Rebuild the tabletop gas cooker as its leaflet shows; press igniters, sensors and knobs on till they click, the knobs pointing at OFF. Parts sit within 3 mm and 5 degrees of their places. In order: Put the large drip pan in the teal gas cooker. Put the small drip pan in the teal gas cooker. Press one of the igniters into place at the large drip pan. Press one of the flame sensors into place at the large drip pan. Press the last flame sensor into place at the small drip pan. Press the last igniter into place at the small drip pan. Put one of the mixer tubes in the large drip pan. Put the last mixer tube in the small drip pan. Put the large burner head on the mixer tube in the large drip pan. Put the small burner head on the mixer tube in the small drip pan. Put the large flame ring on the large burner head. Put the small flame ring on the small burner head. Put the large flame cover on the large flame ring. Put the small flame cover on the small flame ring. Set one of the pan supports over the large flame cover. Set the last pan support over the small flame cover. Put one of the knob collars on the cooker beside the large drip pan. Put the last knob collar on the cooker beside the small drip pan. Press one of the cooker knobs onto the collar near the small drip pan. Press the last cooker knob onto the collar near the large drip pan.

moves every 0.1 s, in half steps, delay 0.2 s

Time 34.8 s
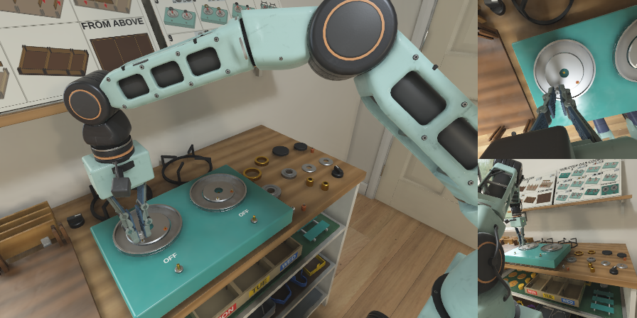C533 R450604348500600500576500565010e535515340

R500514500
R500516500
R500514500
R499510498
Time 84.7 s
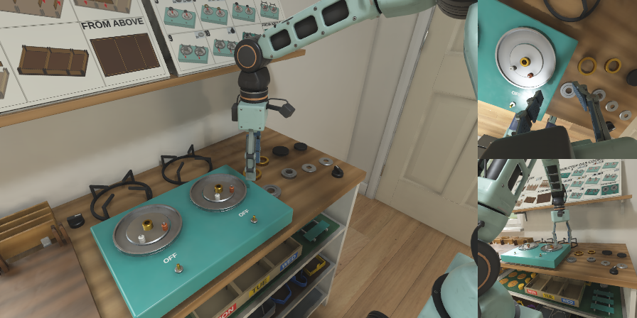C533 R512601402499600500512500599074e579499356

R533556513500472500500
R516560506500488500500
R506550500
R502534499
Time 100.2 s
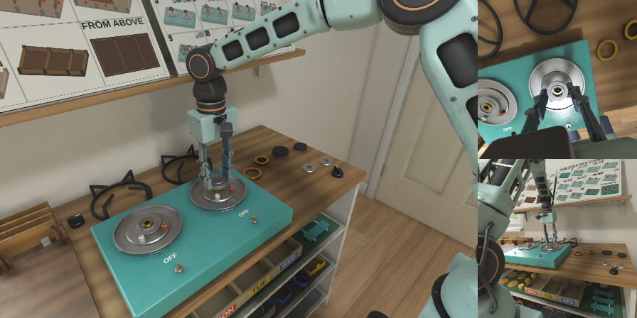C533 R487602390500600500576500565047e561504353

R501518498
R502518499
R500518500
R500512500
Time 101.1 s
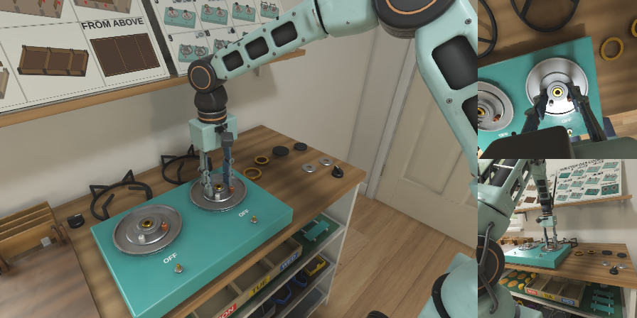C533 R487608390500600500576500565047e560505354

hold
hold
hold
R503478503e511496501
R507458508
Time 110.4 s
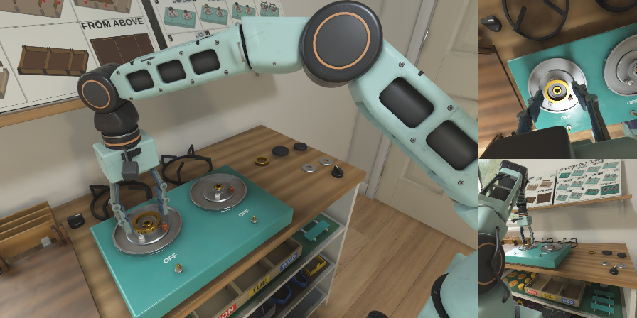C533 R450603359500600500576500565070e534519344

R550482569
R561492580502500501500
R568500586503500503500
R569502586
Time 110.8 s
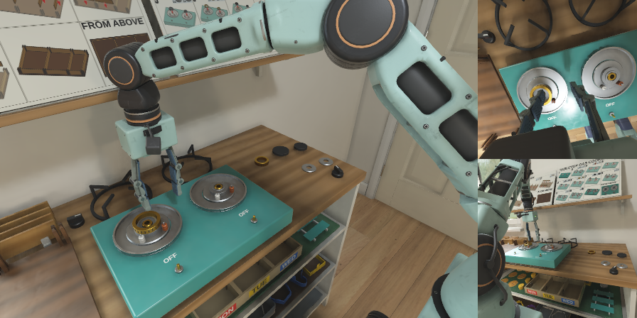C533 R459598371499600502576500565063e541513347

R568506586502500501500
R565510585502500501500
R568512586503500503500e545492530
R567514584503500503500e545496530
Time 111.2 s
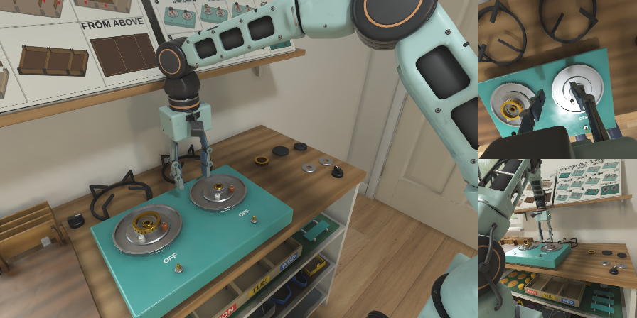C533 R474599390497600504576500565063e553508352

R568516586504500501500e540500528
R567518584504500501500
R570522588503500503500
R571526589503500503500
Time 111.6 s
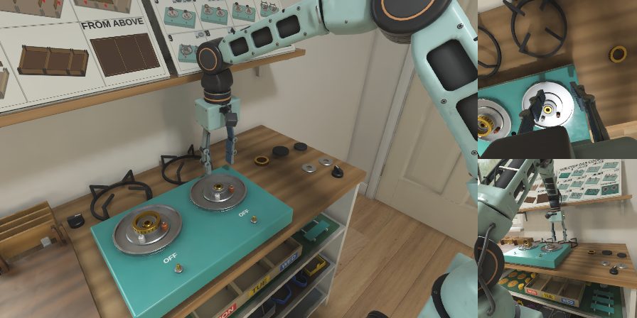C533 R490603411494600506576500565063e564507360

R570526588
R567524584505500503500
R569526584
R567528578503500503500
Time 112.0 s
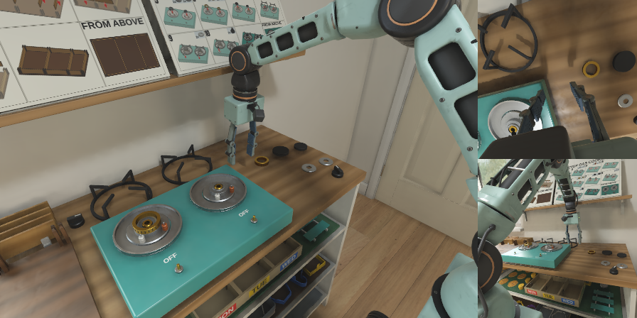C533 R506608430492599508576501565063e571510367

R556534567
R541534553502502501500
R522534531
R506528513
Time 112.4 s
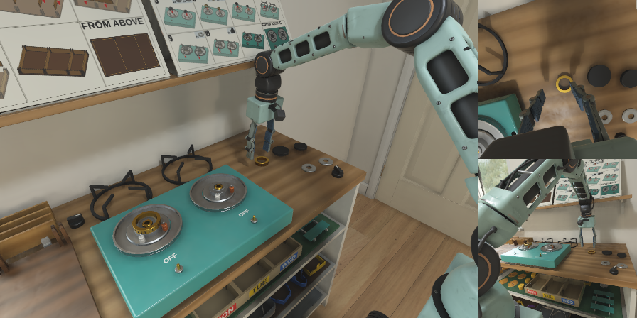C533 R517614444490599509576501565063e576515373

R499516502
R500504500502500499500
hold
hold
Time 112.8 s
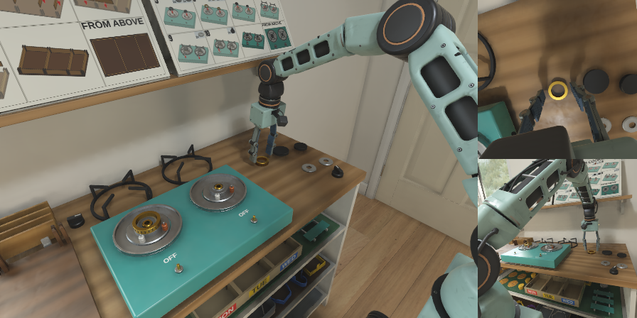C533 R519619447490599510576501564063e576518376

hold
R498508499e506504505
R498516499
R500518500
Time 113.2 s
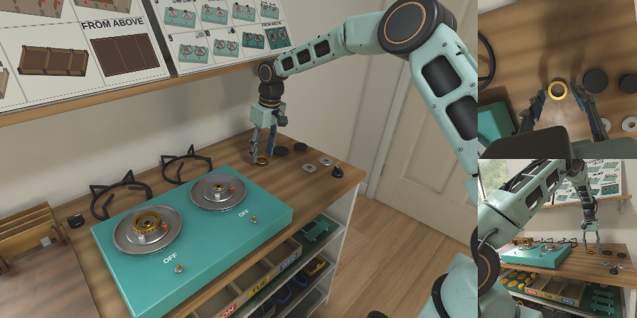C533 R519619447491599511576500565063e576518376

R500512500
R500506500
R501504502500498500460
R501502502500498500460
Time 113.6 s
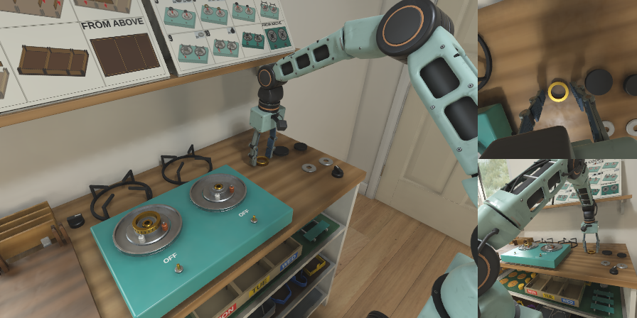C533 R518622447491599510576501565063e577519377

R500502500500500500460
R499502498500502500460
R499502498500500500490
R500502500500500500490
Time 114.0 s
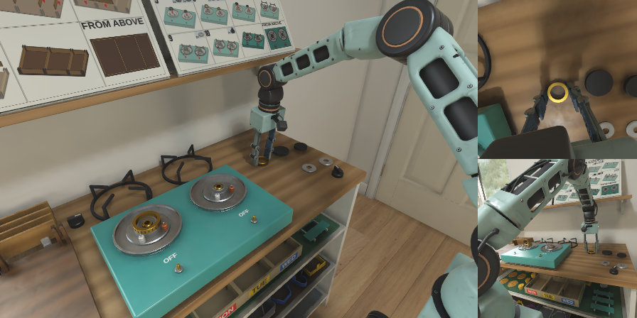C533 R519623447491599510576500565047e577519377

R500502500500500500490
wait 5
R500484500
R498464499
R490446488
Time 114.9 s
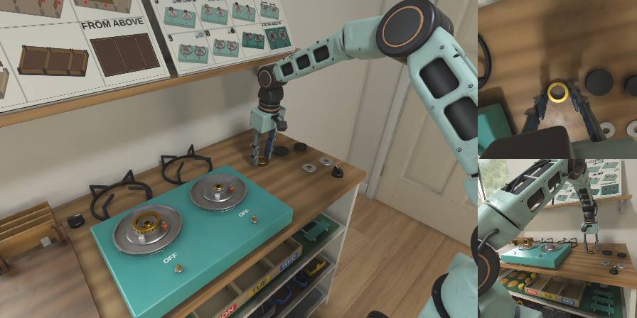C533 R519623447491599510576501565047e577519377

R487444477
R489462483
hold
hold
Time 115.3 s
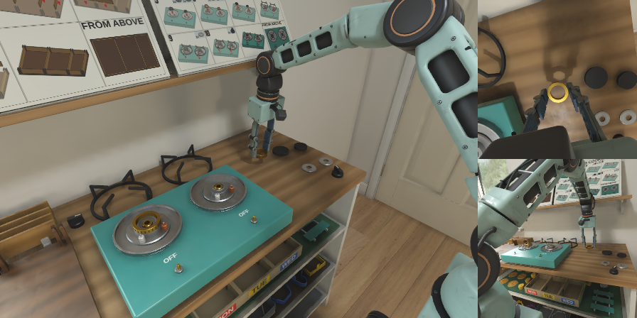C533 R516611443490599511576500565047e577514373

R500500500
R499498498
R495492489
R486486475
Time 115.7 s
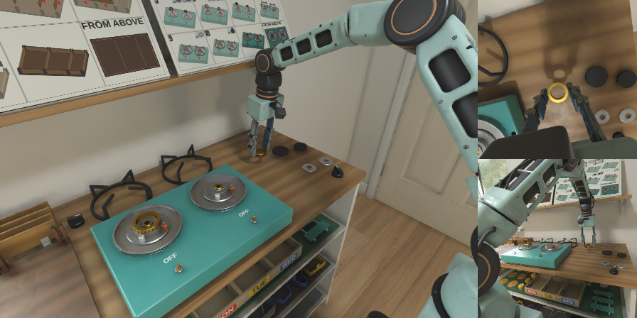C533 R516612444490599510576501565047e577514373

R476480453
R466476435
R460474422
R454474418
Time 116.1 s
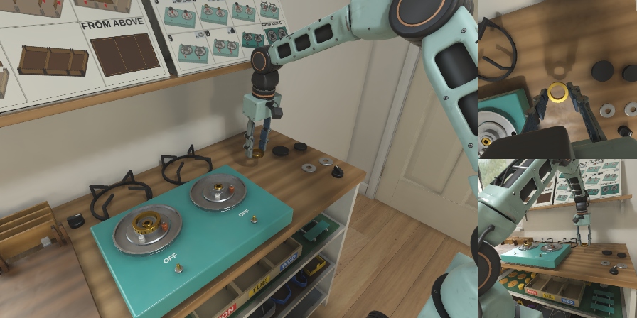C533 R512608436490599511576500565047e576510369

R452474416
R450476417
R453478418e490480467
R456480417
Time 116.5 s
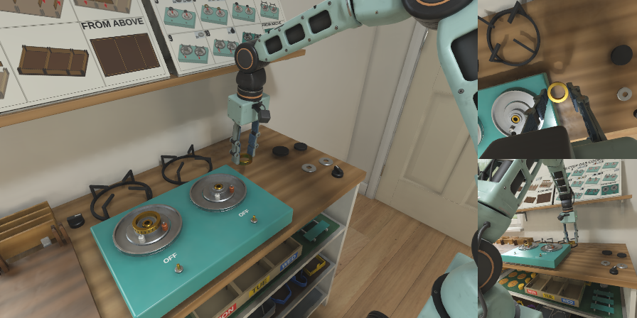C533 R502603418490599511576500565047e573503359

R457486419
R455492420
R461502432
R471510452
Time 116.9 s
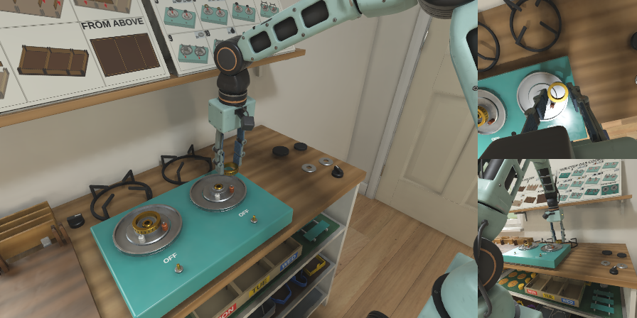C533 R491599397491599511576500565047e569498350

R484514474
R494514487
R499508496
hold
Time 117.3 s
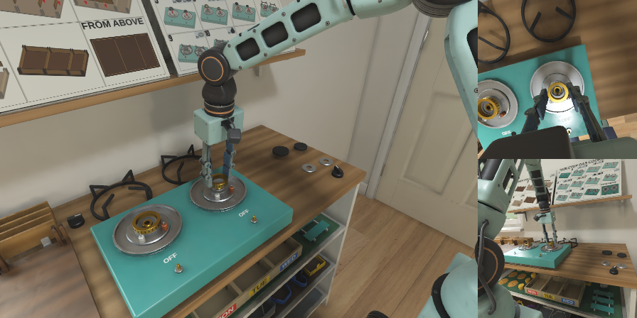C533 R487601390491599511576500565047e567498348

hold
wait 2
R498504501
R498510501
R500512500
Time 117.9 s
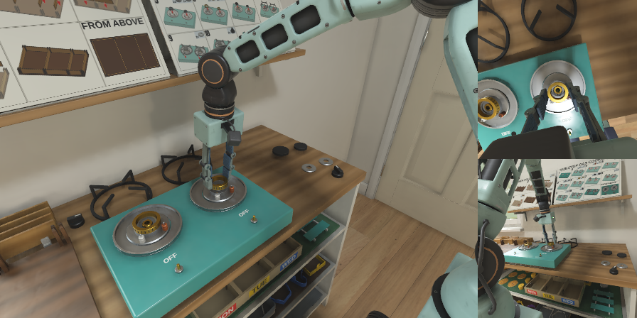C533 R487602390490599510576501565047e566498348

R500512500
R500508500
hold
hold
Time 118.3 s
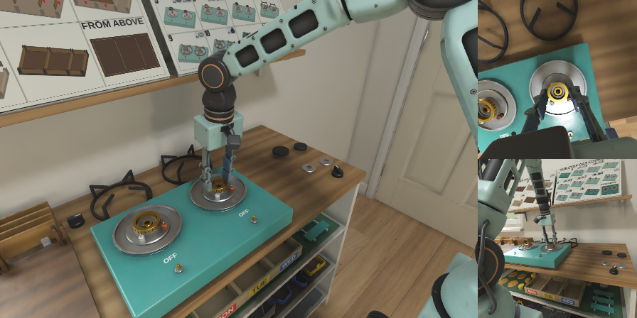C533 R486604390490599510576501565047e565499349

R500502500500500500514
R500502500500500500512
hold
hold
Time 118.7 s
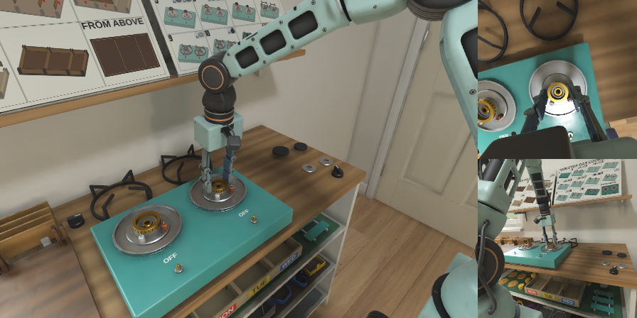C533 R486605390490599510576501565054e565499349

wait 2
R502482501
R509468508
R521470527
R531486549500500500514
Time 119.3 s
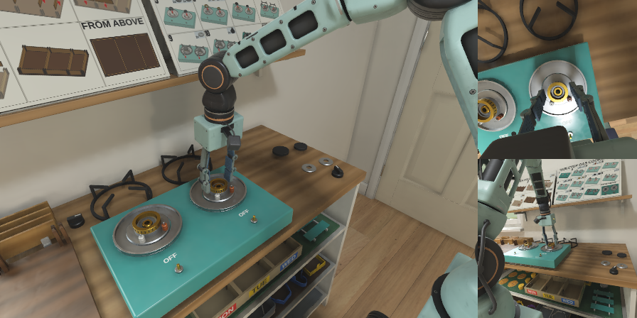C533 R487603390490599510576501565059e566498349

R548498569
R560504582
R564510589e530516539
R562516590
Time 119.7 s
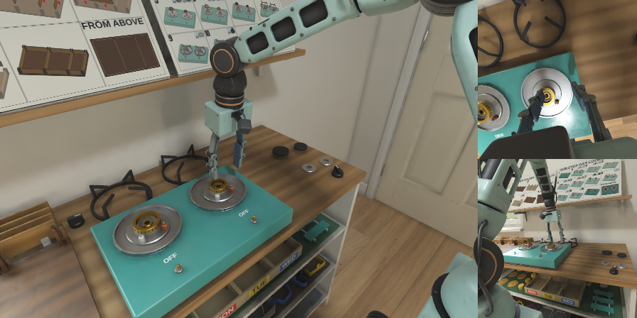C533 R493599400490599511576500565072e570498350

R560522590
R560524590
R562526590
R564528589
